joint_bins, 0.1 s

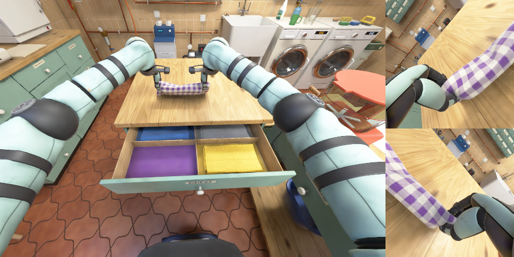R joints 99 29 -57 48 78 -83 63, 759 -89 895, -2 0 -100, 100 0 -2, 1, tips 14 34 103, 18 47 105, 3 48 104. L joints 97 34 -57 52 80 -82 62, 760 123 896, -1 0 -100, -100 0 1, 0, tips 14 -35 103, 18 -48 105, 4 -47 104. Torso joints 136. Base. Head -3 34. Camera 226 -4 1236, 64 -4 -77, -5 -100 1

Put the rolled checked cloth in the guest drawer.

128 136 122 145 136 121 141 0 128 128 128 128 128 128 128 128 128 127 137 126 146 134 120 139 0 128 128 128 128 128 128 128 128 128 128 128 128 128 128 128
